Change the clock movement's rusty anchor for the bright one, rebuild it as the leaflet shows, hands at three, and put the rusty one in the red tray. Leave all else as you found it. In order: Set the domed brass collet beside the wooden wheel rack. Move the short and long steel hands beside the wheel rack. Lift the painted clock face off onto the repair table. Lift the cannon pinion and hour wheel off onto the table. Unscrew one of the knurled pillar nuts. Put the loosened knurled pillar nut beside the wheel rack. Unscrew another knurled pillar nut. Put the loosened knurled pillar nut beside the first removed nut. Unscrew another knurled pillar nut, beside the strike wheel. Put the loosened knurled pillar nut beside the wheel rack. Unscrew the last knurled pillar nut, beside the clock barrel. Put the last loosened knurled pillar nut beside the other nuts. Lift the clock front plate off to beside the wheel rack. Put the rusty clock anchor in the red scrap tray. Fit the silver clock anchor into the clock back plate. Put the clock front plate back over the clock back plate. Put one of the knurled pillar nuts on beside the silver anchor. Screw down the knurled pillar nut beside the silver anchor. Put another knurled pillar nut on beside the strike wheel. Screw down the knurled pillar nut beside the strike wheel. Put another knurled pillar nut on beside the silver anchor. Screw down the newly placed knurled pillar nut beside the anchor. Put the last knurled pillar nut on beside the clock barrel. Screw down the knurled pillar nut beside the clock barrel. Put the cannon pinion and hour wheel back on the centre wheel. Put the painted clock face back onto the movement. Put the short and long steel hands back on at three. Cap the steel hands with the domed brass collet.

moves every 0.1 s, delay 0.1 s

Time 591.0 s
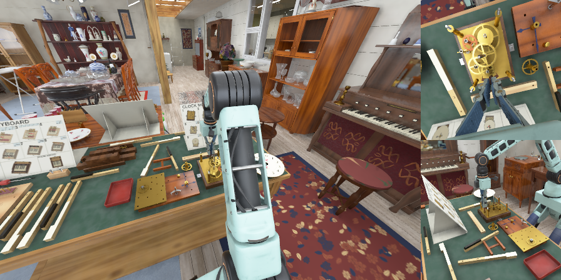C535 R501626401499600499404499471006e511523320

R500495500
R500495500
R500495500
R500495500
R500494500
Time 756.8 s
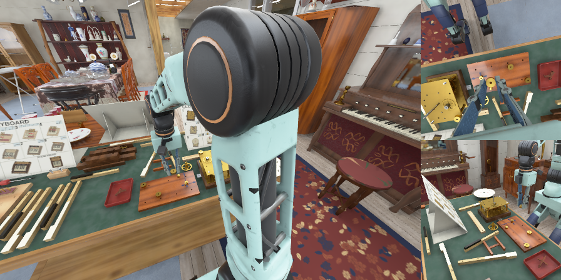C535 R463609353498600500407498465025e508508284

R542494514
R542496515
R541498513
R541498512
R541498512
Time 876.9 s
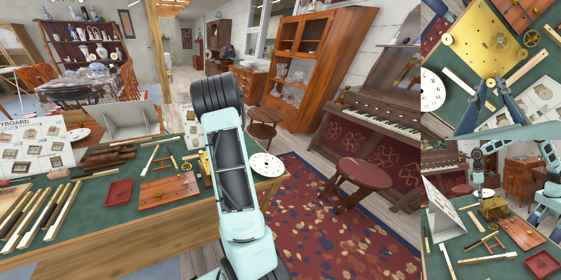C535 R512620405499600500402499519023e503526321

R500500500500538500500
R500500500500539500500
R500500500500539500500
R500500500500539500500
R500500500500539500500
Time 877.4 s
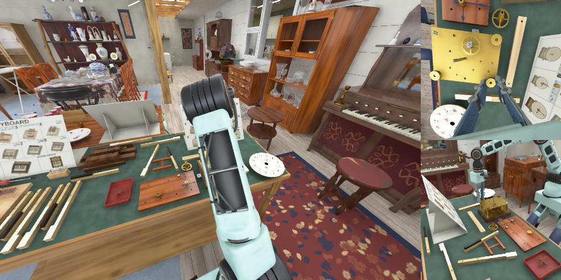C535 R512620404499600501442499582023e499527322

R500500500500539500500
R500500500500538500500
R500500500499539500500
R500500500499539499500
R500500500500539499500
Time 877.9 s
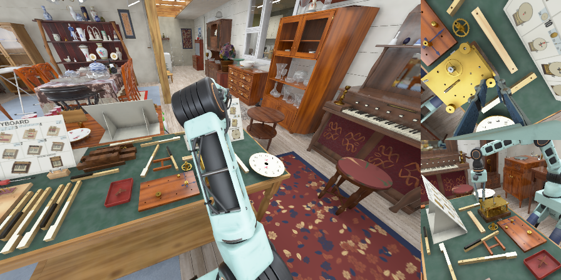C535 R511620404500600501513499599023e494529322

R500500500500539500500
R500500500500539500500
R500500500500539500500
R500500500499539500500
R500500500499539499500
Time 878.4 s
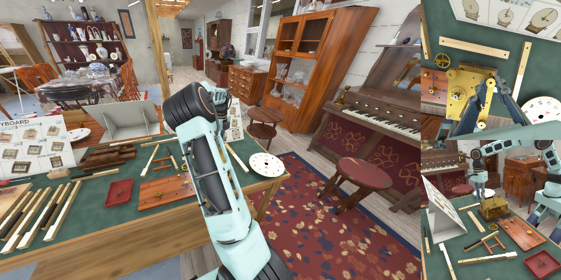C535 R511620404500600501572499569023e489532322

R500500500500539500500
R500500500500539500500
R500500500500539499500
R500500500500535500500
R500500500500520500500
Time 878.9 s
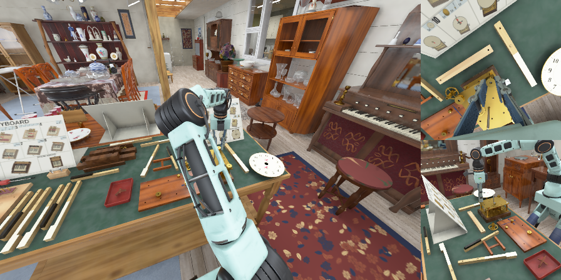C535 R511620405501600500600499494023e484535323

hold
hold
R500500500500500500515
R500500500500500500514
hold
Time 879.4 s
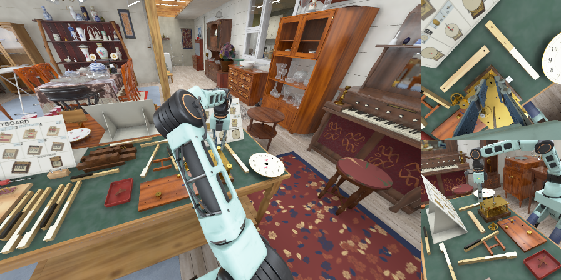C535 R511620405501600500599499483028e483536323

hold
hold
hold
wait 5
R500500500500497500500
R500500500500486500500
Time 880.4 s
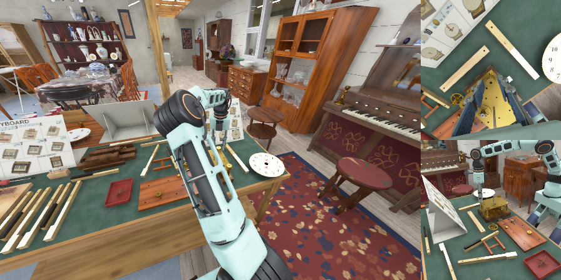C535 R511620405501600500599499484037e483536323

R500500500500475500500
R500500500500470500500
R500500500500470500500
R500500500500470500500
R500500500500470500500
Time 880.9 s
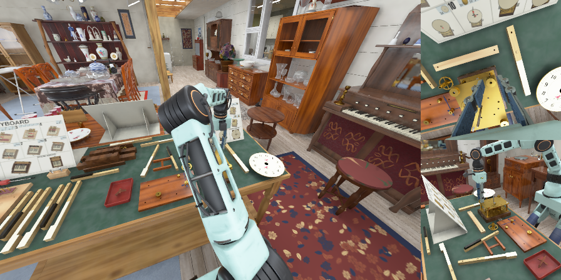C535 R511620405501600500595499532037e486534323

R500500500500469501500
R500499500500470501500
R500500500500470500500
R500500500500470500500
R500500500500470500500
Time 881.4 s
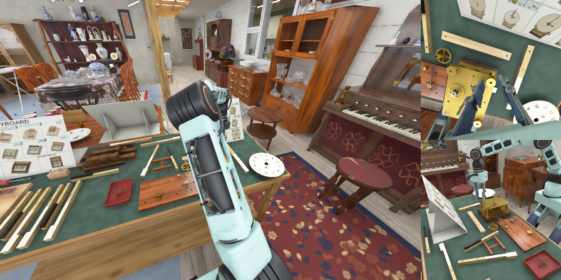C535 R511620404500600500561500579037e491531323

R500500500501470500500
R500500500500470500500
R500499500500470500500
R501500501500470501500
R500500500500470501500
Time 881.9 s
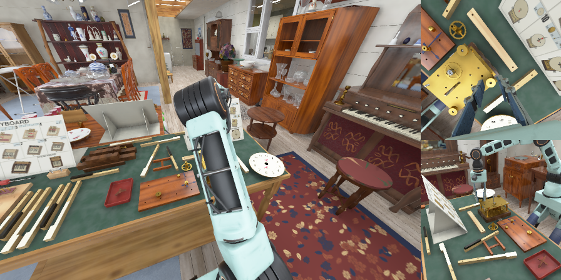C535 R512620404500600501508499600037e495529322

R500500500500470500500
R499500500500470500500
R500500500500470500500
R500500500500470500500
R500500499500470500500
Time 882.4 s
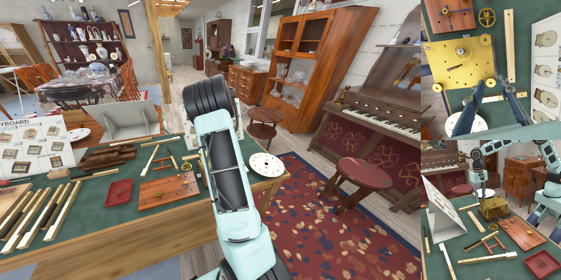C535 R512620404499600500457499590037e499527322

R500500500500470500500
R500500500500470500500
R500500500500469501500
R500500500500470501500
R500500500500470500500
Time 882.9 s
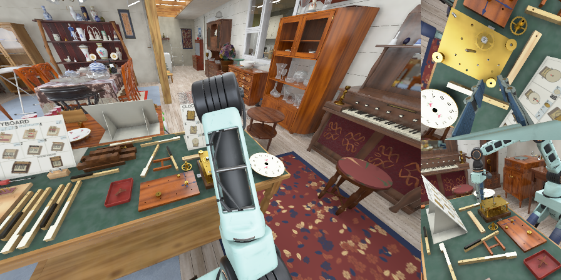C535 R512620405499600500411499546037e503526322

R500500500500473500500
R500500500500485500500
hold
R500500500500500500500
hold
hold
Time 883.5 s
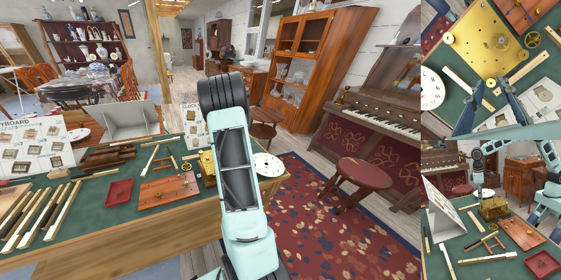C535 R512620405499600499401499517037e506525322

hold
hold
R500500500500500500463
hold
hold
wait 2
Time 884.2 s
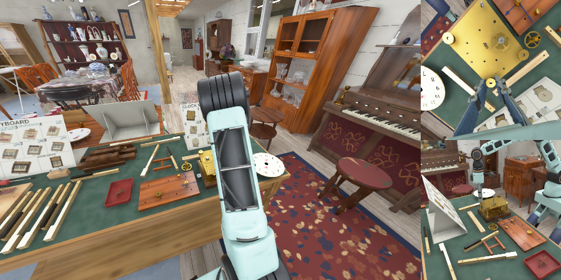C535 R512620405499600499401499517024e506525322

hold
hold
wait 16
R500500500500504500500
R500500500500518500500
R500500500500532500500
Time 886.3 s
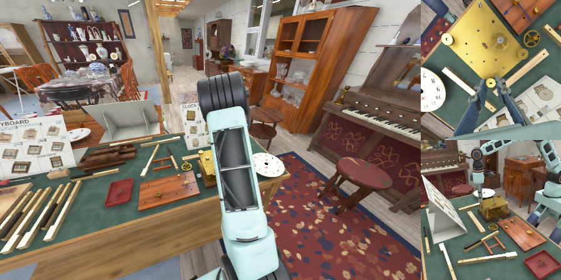C535 R512620405499600499403499523023e506525322

R500500500500538500500
R500500500500539500500
R500500500500538499500
R500500500500538499500
R500500500500540500500
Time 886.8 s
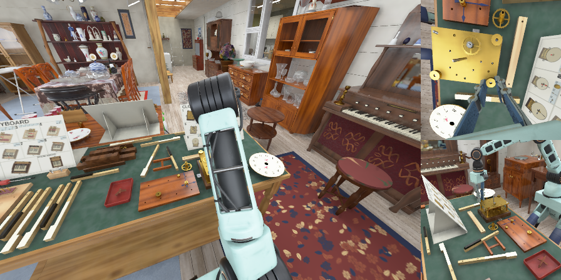C535 R512620404499600500442499581023e502527322

R500500500500539500500
R500500500500539499500
R500500500499539500500
R500500500499539500500
R500500500500539499500
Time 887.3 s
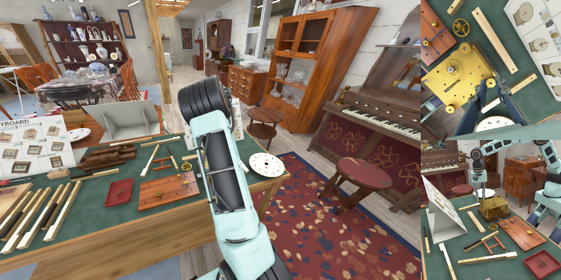C535 R511620404499600501514499599023e497528322

R500500500500538499500
R500500500499539500500
R500500500499539500500
R500500500500539500500
R500500500500539500500
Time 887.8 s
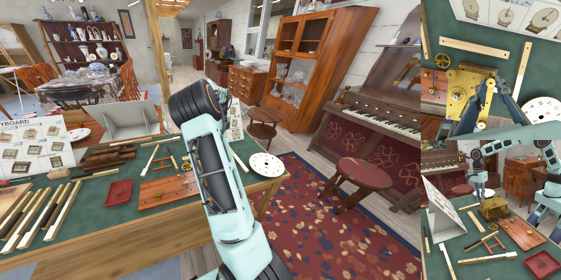C535 R511620404500600501577500564023e492530322

R500500500499539499500
R500500500499539500500
R500500500500539500500
R500500500500536500500
R500500500500521500500
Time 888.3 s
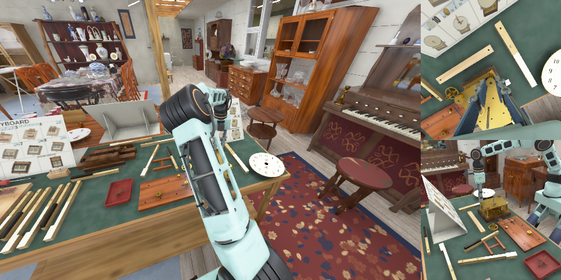C535 R511620405500600500600500495023e487533323

hold
hold
R500500500500500500515
R500500500500500500514
hold
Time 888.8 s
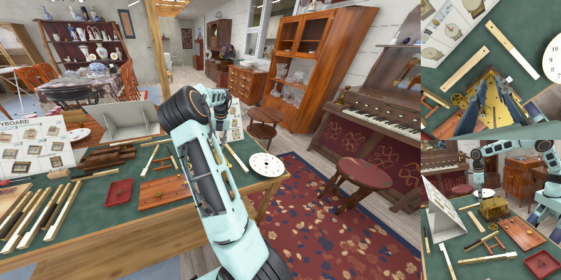C535 R511620405501600500599499483025e485534323

hold
hold
hold
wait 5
R500500500500497500500
R500500500500486500500
